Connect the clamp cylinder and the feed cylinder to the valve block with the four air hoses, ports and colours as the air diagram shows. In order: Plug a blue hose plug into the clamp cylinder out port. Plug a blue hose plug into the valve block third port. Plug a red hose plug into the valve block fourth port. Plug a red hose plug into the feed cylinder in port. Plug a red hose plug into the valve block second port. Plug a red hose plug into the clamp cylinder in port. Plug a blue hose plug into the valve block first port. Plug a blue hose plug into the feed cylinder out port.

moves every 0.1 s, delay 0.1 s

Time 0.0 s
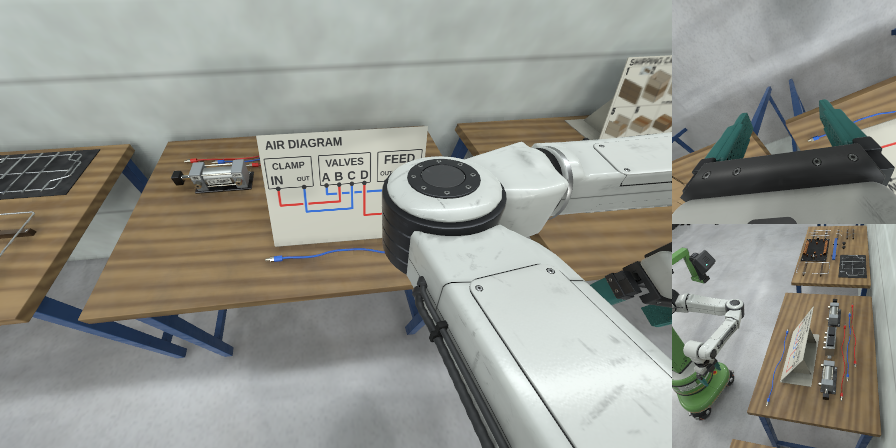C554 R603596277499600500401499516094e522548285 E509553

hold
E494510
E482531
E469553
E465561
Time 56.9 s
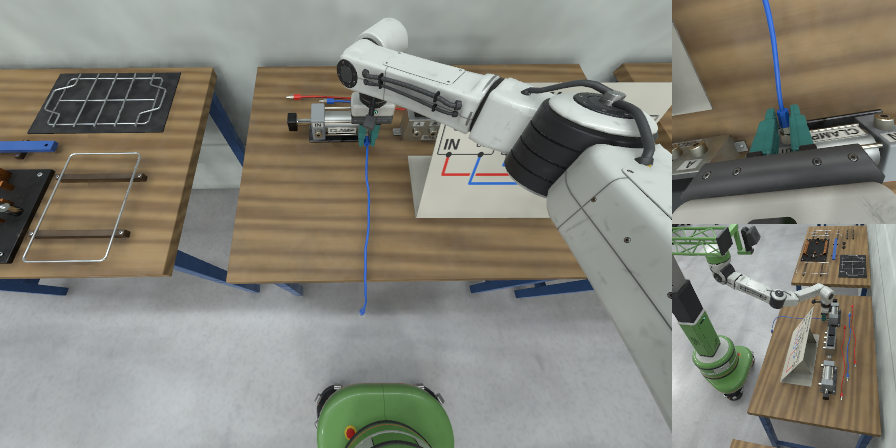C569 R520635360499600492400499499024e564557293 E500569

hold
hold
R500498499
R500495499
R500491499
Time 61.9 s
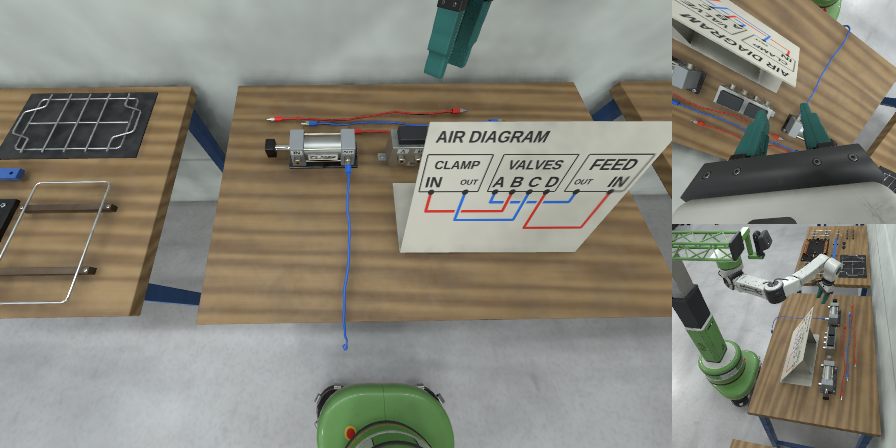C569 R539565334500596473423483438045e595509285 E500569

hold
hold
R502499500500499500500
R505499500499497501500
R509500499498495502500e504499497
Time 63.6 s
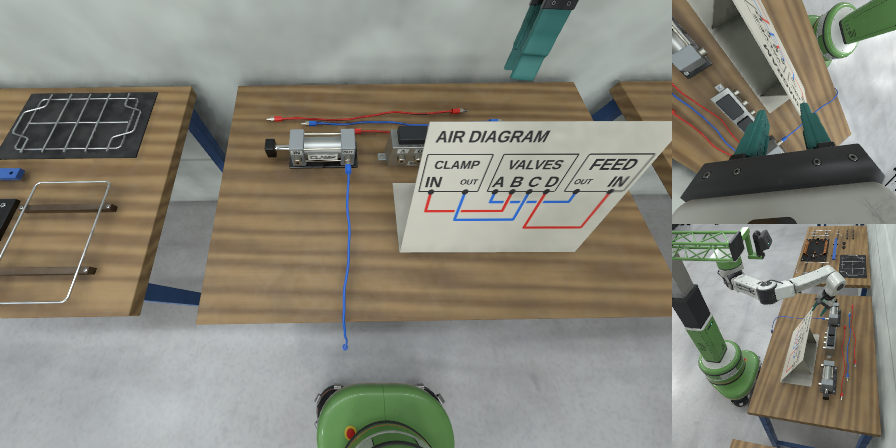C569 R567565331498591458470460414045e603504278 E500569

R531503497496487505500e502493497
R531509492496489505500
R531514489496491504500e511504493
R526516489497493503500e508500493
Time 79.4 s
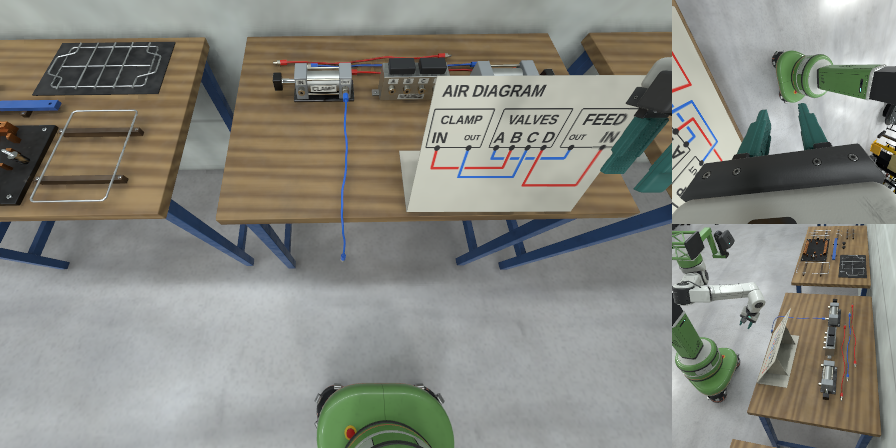C569 R597573291500586449500449414040e626495244 E500569

R495505496501501503505
R491509493501502505500
R487514491502504508504
R483520487502506511500
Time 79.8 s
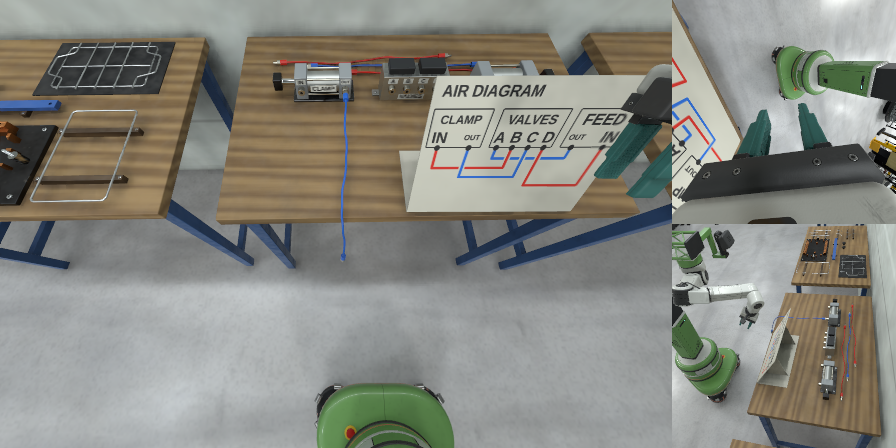C569 R595575289496587450500450413040e627496243 E500569

R479524485503507514506e514522481
R477526485503507515500
R476525484503507515504
R476525485503507514500
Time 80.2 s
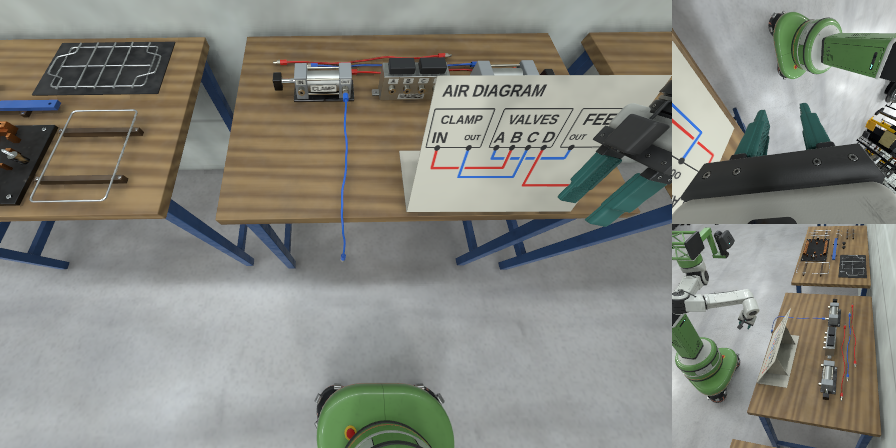C569 R587584284476586455501454411044e633505236 E500569

R477525486504507514505e511530477
R476524488504507515500
R475523490503508515500
R474524493503508515500
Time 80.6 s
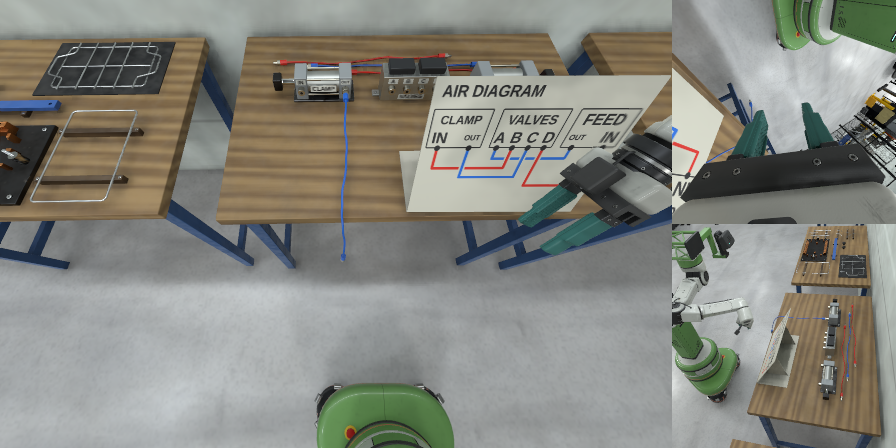C569 R577595278454580463501459409049e638519226 E500569

R474524495503507515500e502536483
R474524498503507514504
R475525501503507514500
R474524501504507514497
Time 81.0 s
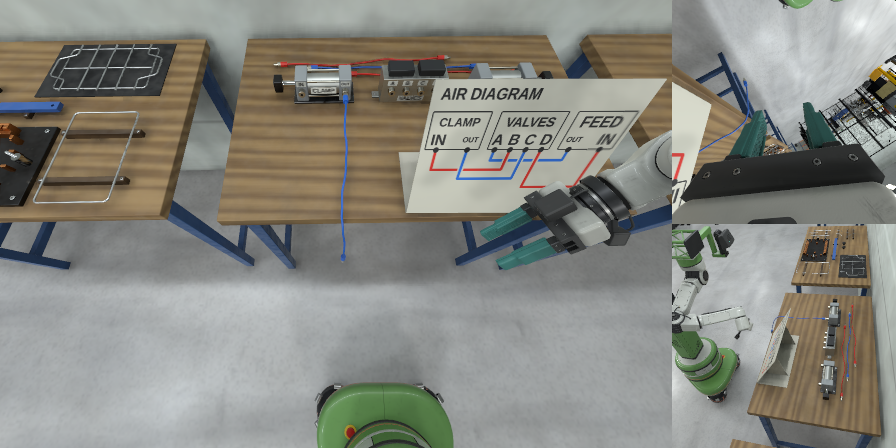C569 R566607276434570472500462407053e638536219 E500569

R475522500504507514500e495541484
R475521500503508515500
R475520500503508515507
R475519501503507514500
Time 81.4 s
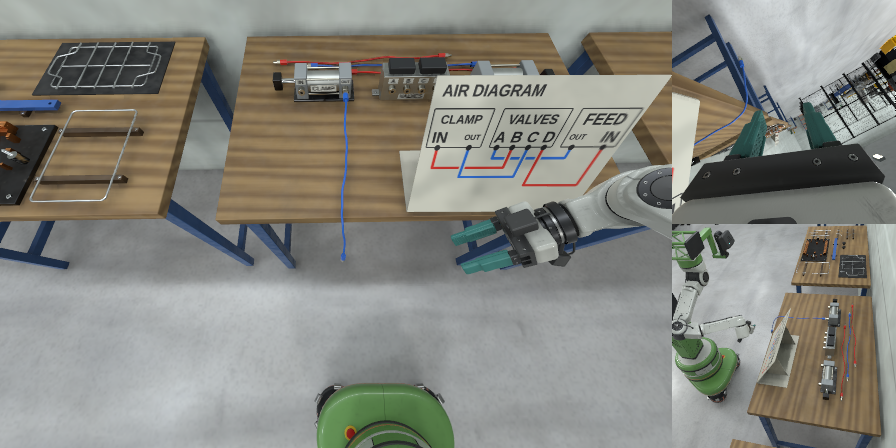C569 R555615276418555483498467406053e636552213 E500569

R475522502503507514500e483539487
R474522502503507514500
R474522501504507514500
R474521501503507514500
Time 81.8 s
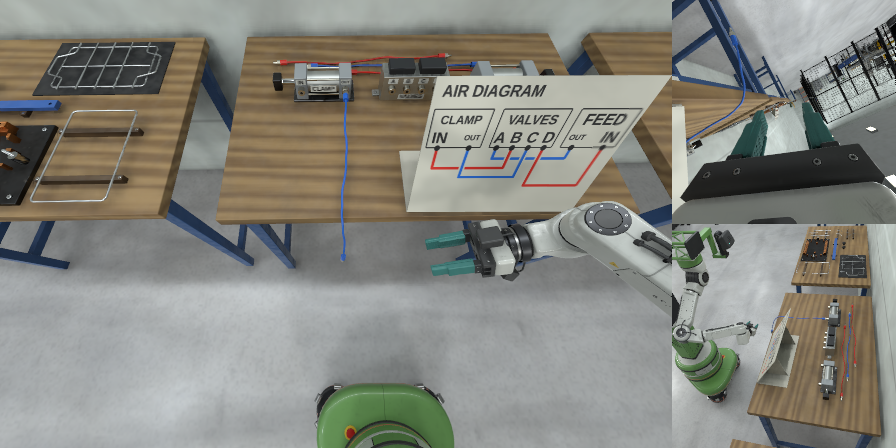C569 R544624277407537494494470405050e629570207 E500569

R474520502503508515500
R474521503503507515500
R475521503503507514500
R479518501503506511500e473527493
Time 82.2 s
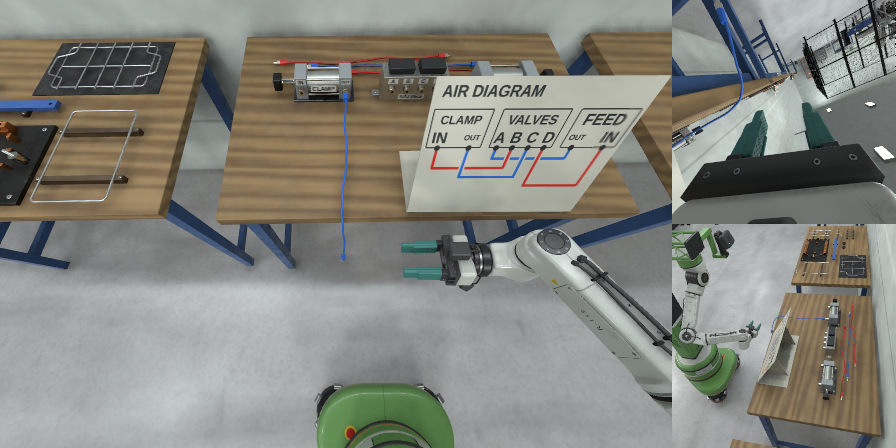C569 R533633278401516505490474404050e616587201 E500569

R483513500502505509500
R489509500501503506500
R493506500501502504500
hold
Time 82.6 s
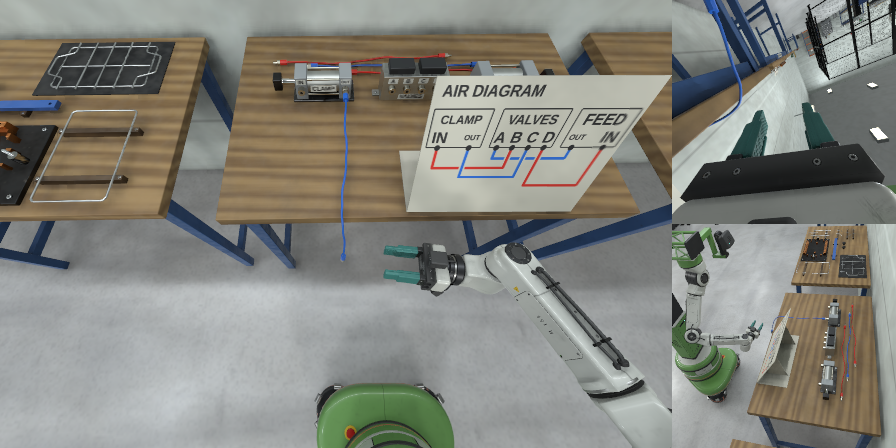C569 R526639279401502513487475404050e606597199 E500569

R499501500
hold
hold
R500501500
R500505500e501505501
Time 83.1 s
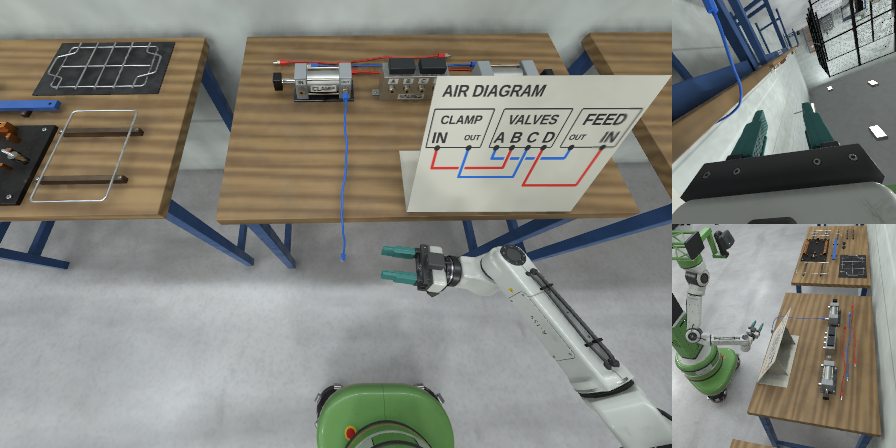C569 R525640279401500514487475404050e605598199 E500569

R500511500e501511500
R500517500e501518500
R500521500e500522500
R500526500e498524501
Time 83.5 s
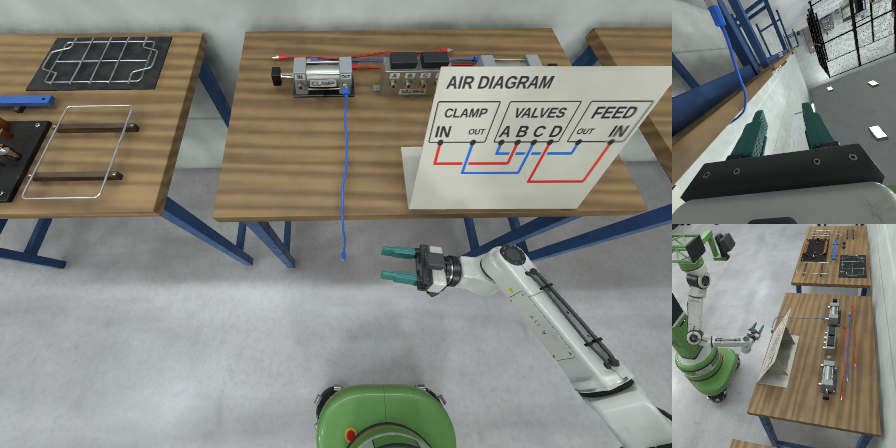C569 R525640279401501514487475404050e605597199 E500569

R500526500e497523501
R500523500e498522501
R500521500e500521500
R500521500e500521500
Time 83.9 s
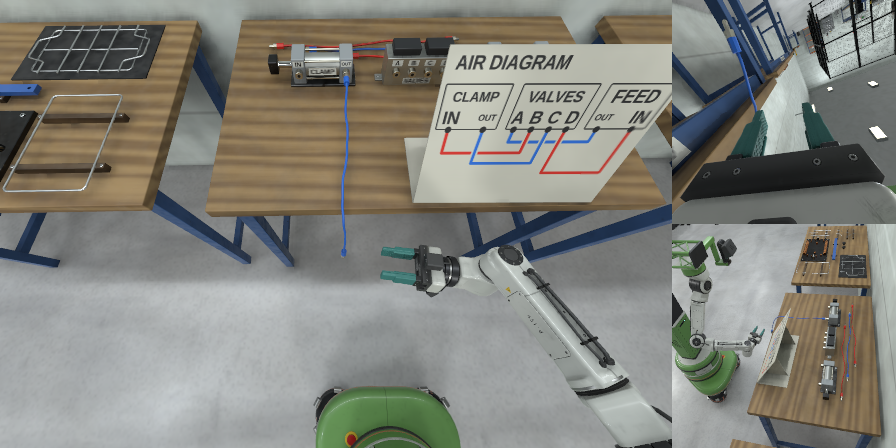C569 R525642279401500514487475404050e604598199 E500569

R500520500e501520500
R500520500e500521500
R500521500e500521500
R500521500e500521500
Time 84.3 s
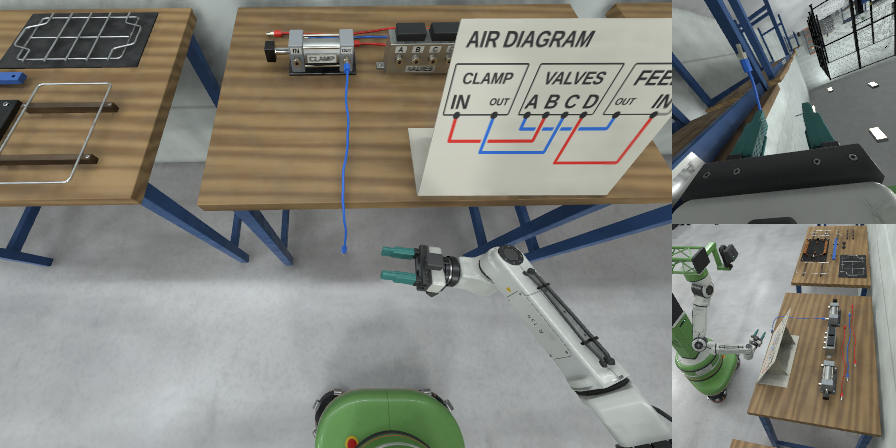C569 R525642279401501514487475404050e604597199 E500569

R500521500e500521500
R500520499e500521499
R500520500e500521500
R500520500e501521500
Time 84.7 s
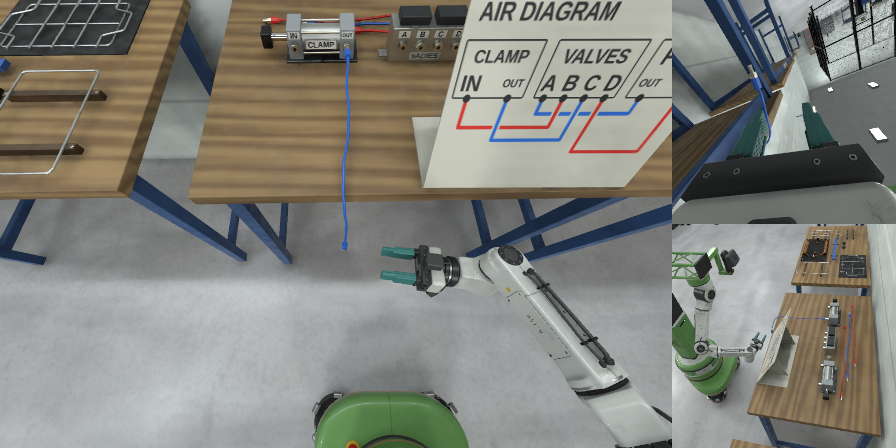C569 R525642279401500514487475404050e604598199 E500569

R500521500e501521500
R500520499e501521500
R500517500e502520499
R500512500e503516499
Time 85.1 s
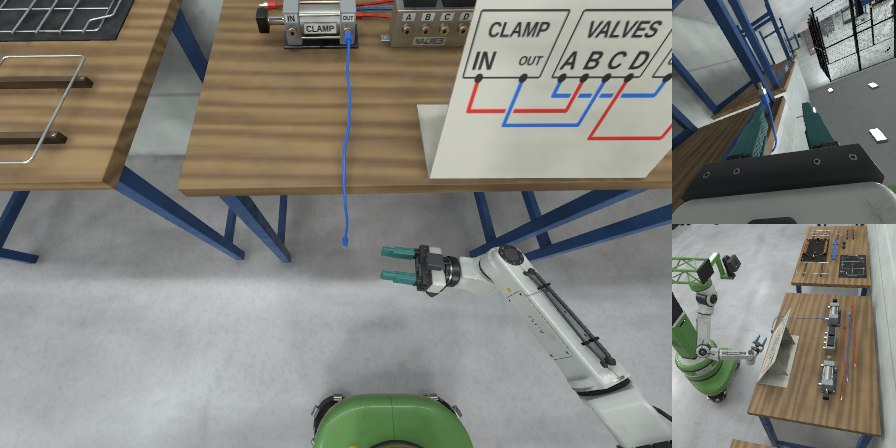C569 R525641279401500513487475404050e604597199 E500569

hold
R500501500
hold
hold
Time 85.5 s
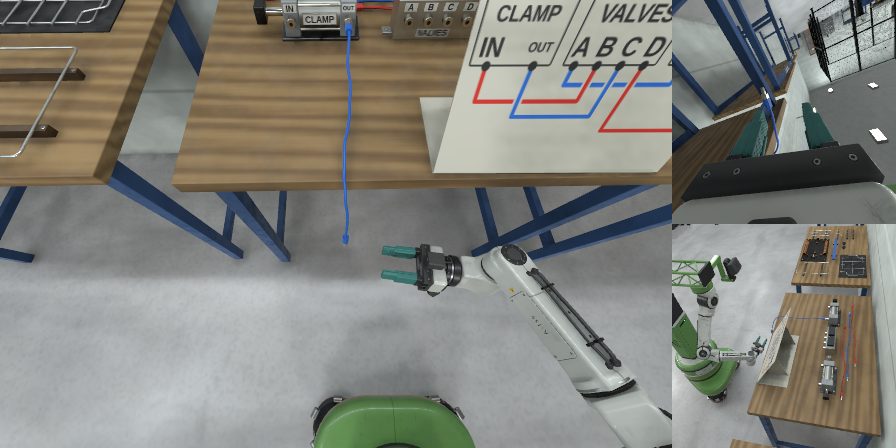C569 R525640279401501514487475404050e605598199 E500569

hold
R499500502
R497500504500501500500
R495500508501502500500
R492499511502502499503
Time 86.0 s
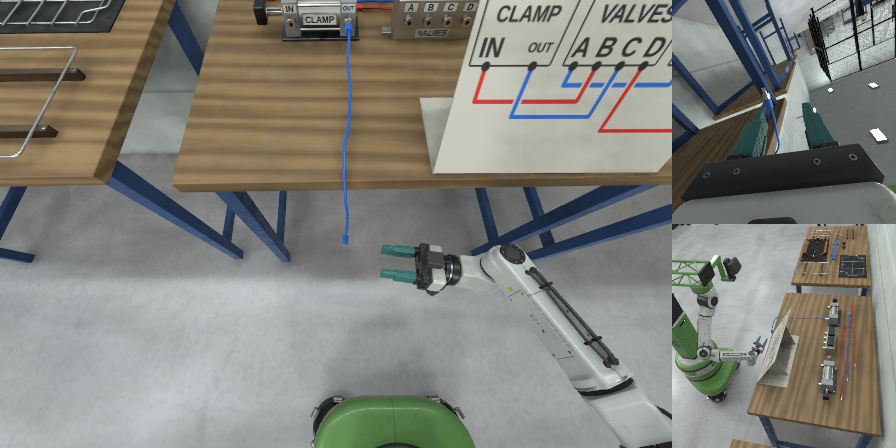C569 R525640280401501514486475404050e605598199 E500569

R488499514503503499500
R486499516503504499496
R484499516503504499500
R483499515503504499493
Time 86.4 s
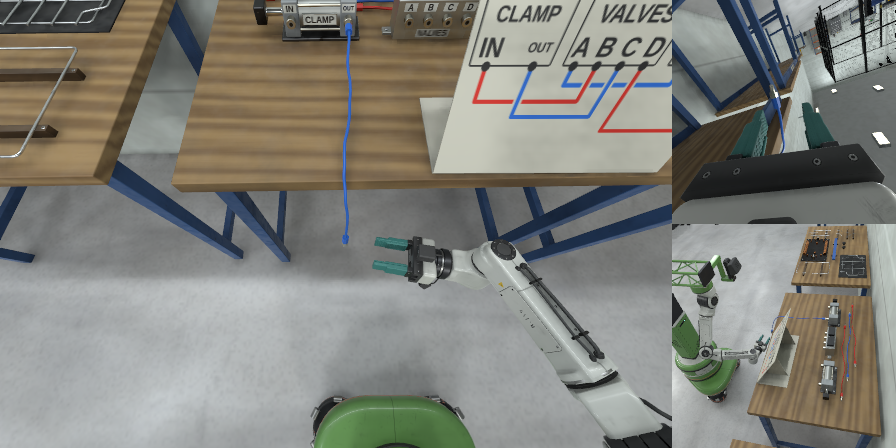C569 R520640285402501518482479404050e602600202 E500569

R481500512503504499500
R480500510502503499487
R478500508501502499500
R478500506500501499497
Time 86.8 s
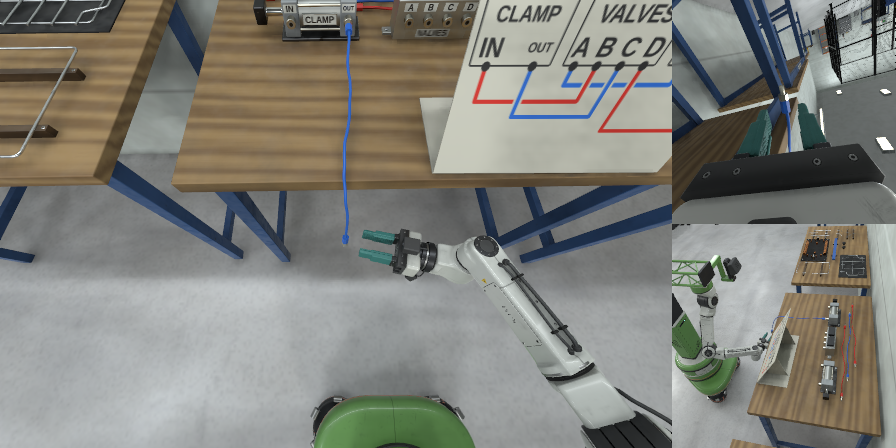C569 R512639291403502523477483404038e598603204 E500569

R480501503
R485501502
R490500501
R494500501
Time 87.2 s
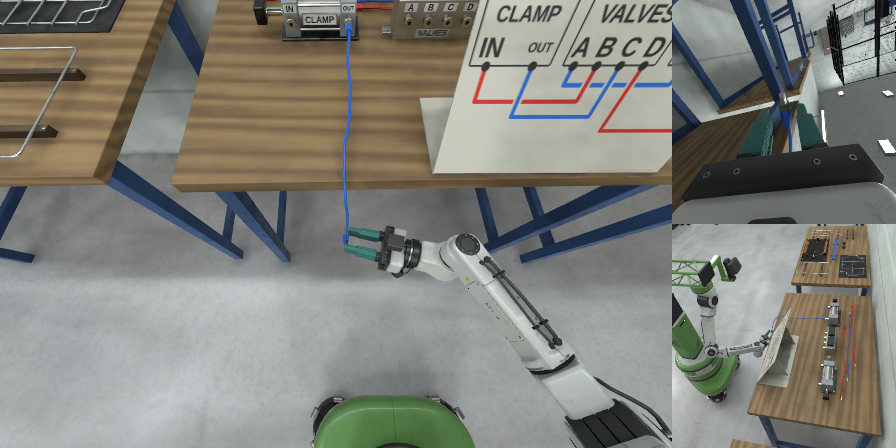C569 R504640293403502524476483404035e595605207 E500569

hold
R499500500500500500503
hold
hold
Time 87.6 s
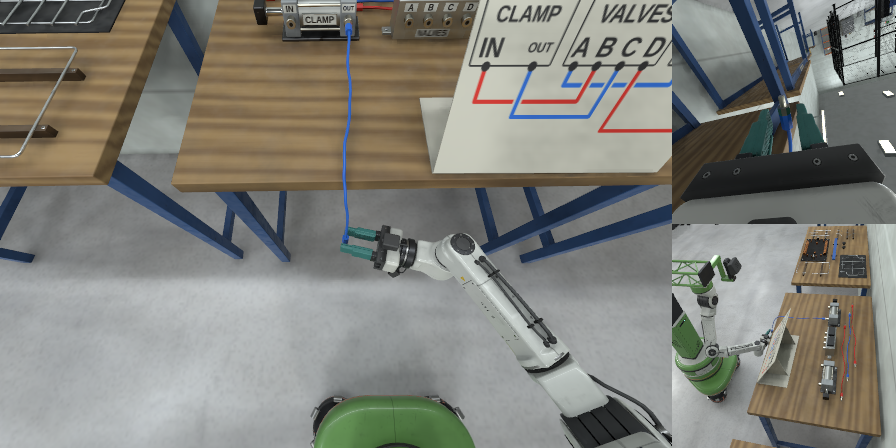C569 R503640293403502524476483404035e594606207 E500569

R500499500500500500495
hold
hold
R500500500500500500505
hold
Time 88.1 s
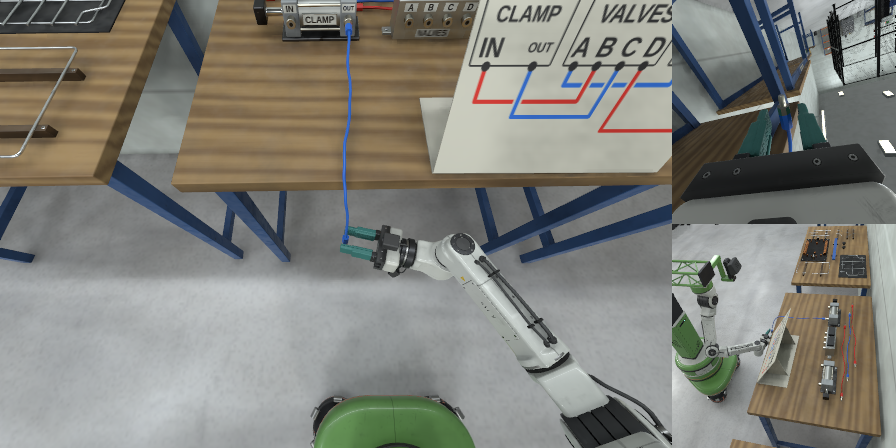C569 R502640293403502524476483404038e594606207 E500569

hold
R500500499500500500466
hold
hold
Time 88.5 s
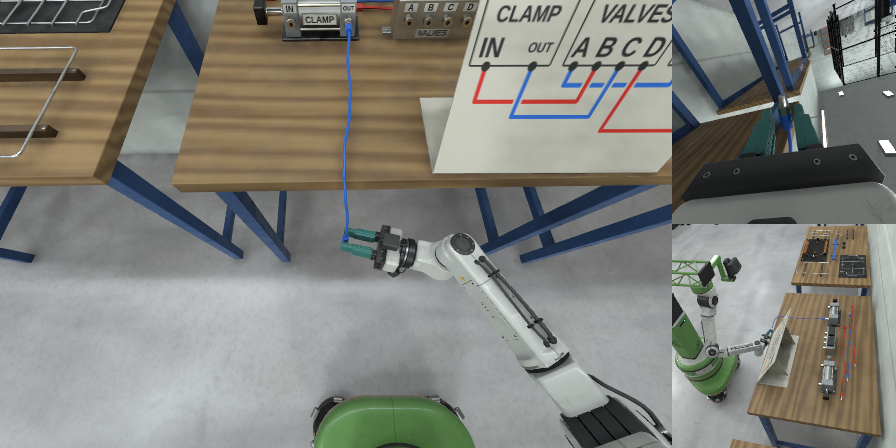C569 R502640293403502524476483404024e594606207 E500569

hold
hold
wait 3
R500500500500500499500
R500499500500500497500
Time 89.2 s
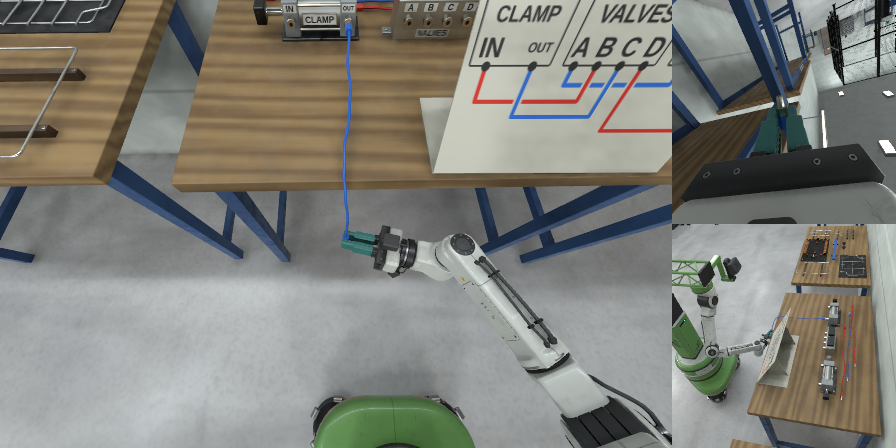C569 R502640293403502524476483404013e594606207 E500569

R500499499499500495500e515491506
R500499497498499492500
R501499496498499488500
R501498496498499485500
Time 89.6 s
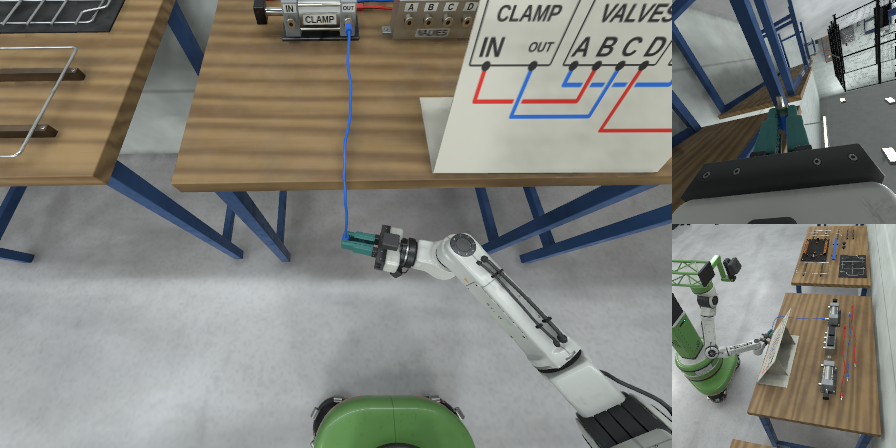C569 R502639292403510523476483404013e600602209 E500569

R501498495498499484500
R501497496497499484500e533460538
R501496496498499485500
R500495495498498485500
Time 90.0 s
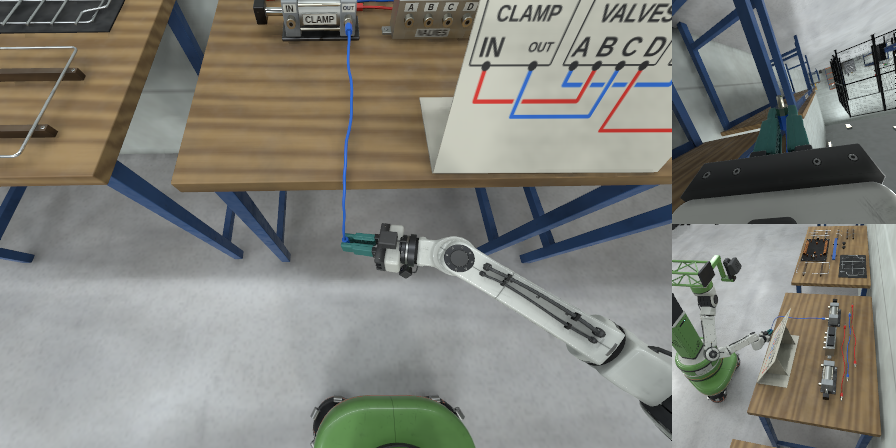C569 R503639290408532520474486405013e614588222 E500569

R500496494498498485500
R501497495497499485500
R502497496497500484500
R503497496498500484500
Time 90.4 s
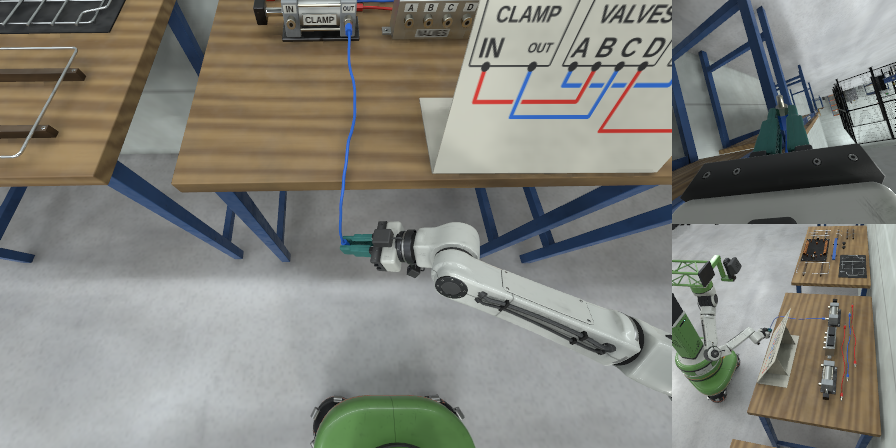C569 R503637288416552516474488404013e616585225 E500569

R503496496498499484500
R503496496498498484500
R502496495497498484500
R502496495498499484500
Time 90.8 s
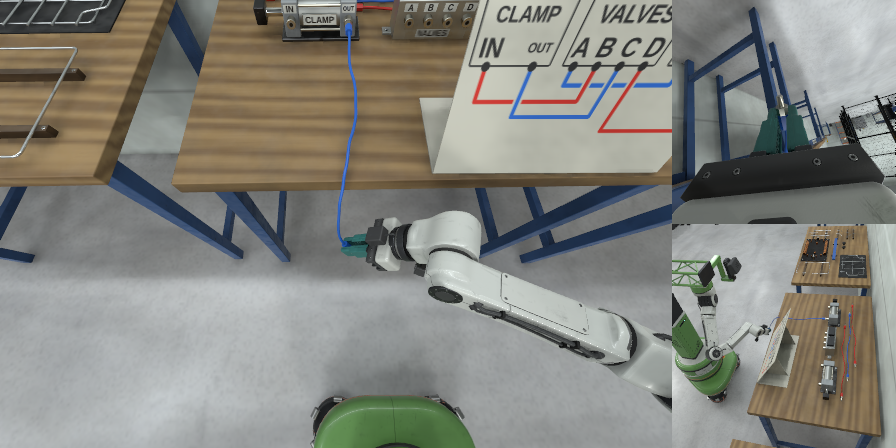C569 R504636286430570513473491404013e614587227 E500569

R502497496498499486500
R502498497498499489500
R501498498499499493500
R500498498500500496500
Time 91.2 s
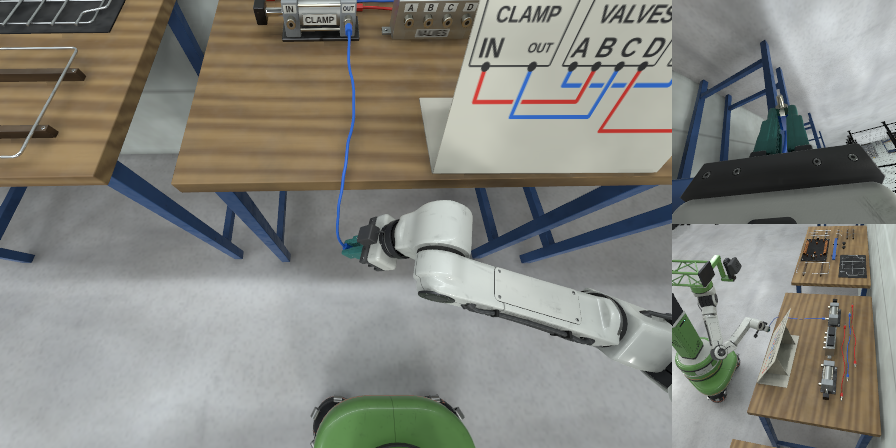C569 R505635285445583510473493404013e611586236 E500569

R500499499500500498500
hold
hold
hold
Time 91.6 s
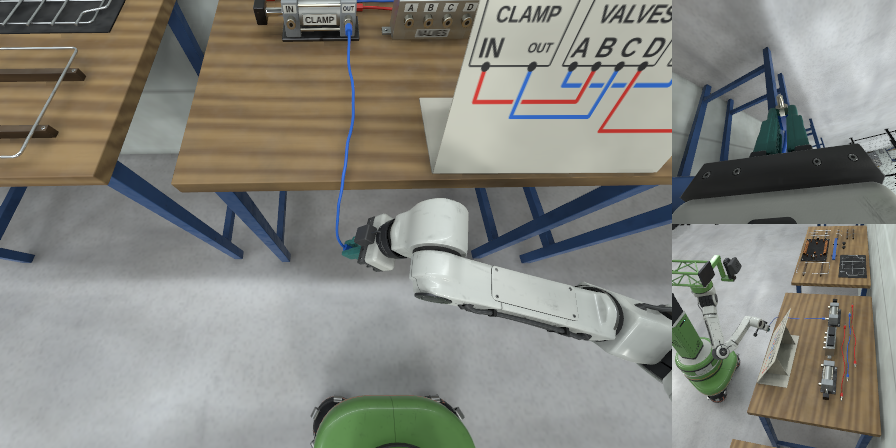C569 R505634284449585509472494404013e610586238 E500569

R500498500
R500493500e500493502
R500487500e500487501
R500482500e499482500
R500479499e500479501
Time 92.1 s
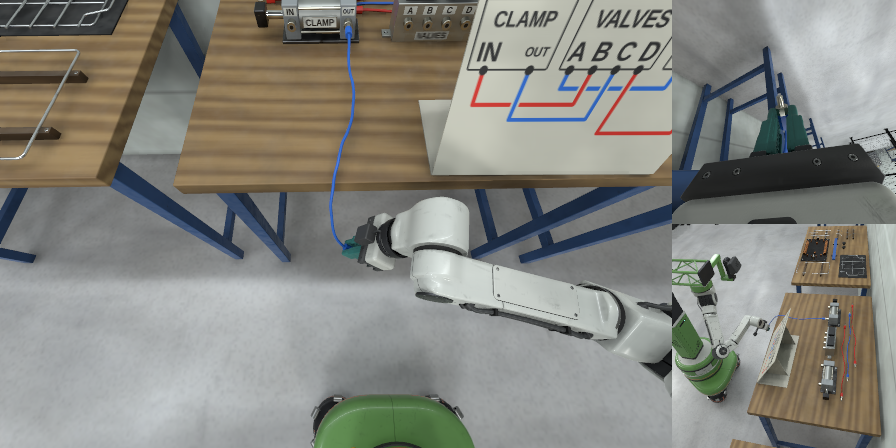C569 R505634284449585509473494404013e611586238 E500569

R500474499e501477502
R500474500e500478502
R500477500e499479501
R500480500e499480500
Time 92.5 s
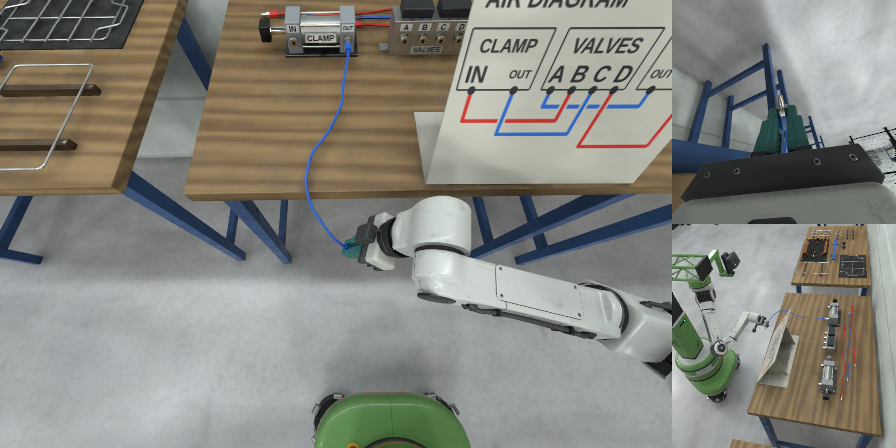C569 R505632284449585509473494404013e611585238 E500569

R500481500e499480500
R500480500e500480500
R500479500e500480500
R500480500e500480500
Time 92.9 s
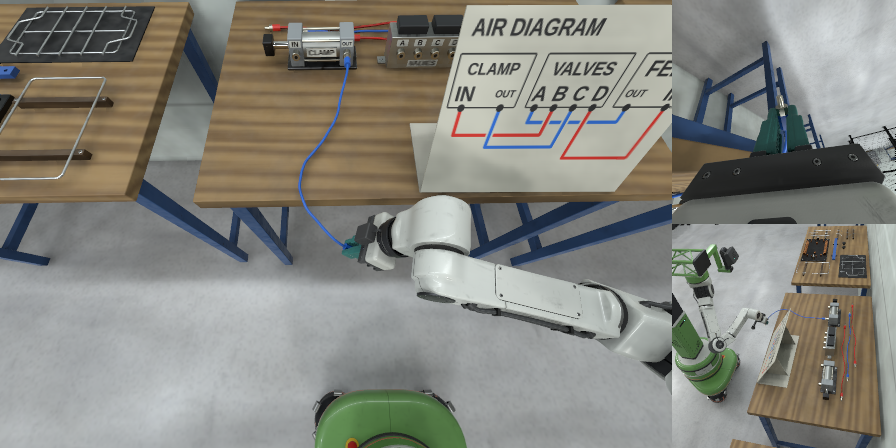C569 R505632284449585509473494404013e611585238 E500569

R500481500e499480500
R500479500e500479500
R500479500e500479500
R500479500e500479500
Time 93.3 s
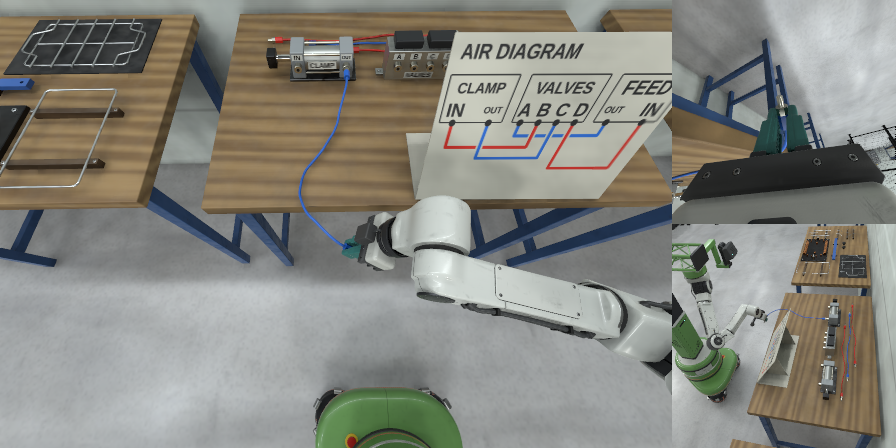C569 R505632284449585509473494404013e611585238 E500569

R500479500e500479500
R500478500e500479500
R500479500e500479500
R500480500e499480500
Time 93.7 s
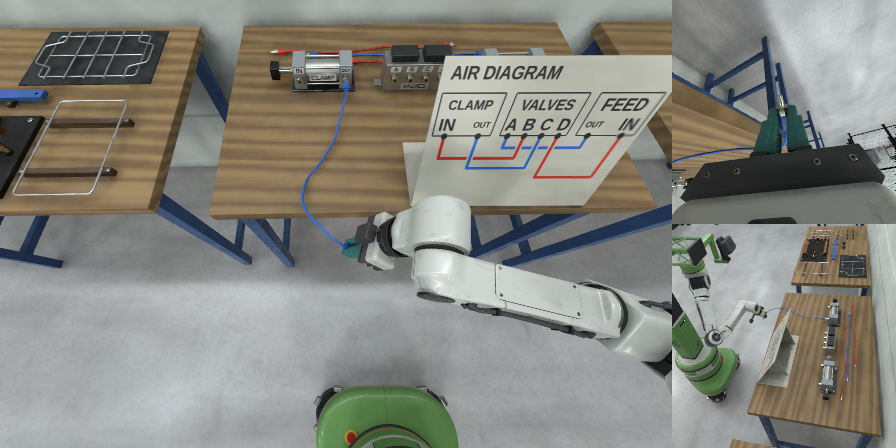C569 R505632284449585509473494404013e611585238 E500569

R500480500e500480500
R500480499e500480500
R500479499e500480500
R500480500e499480500
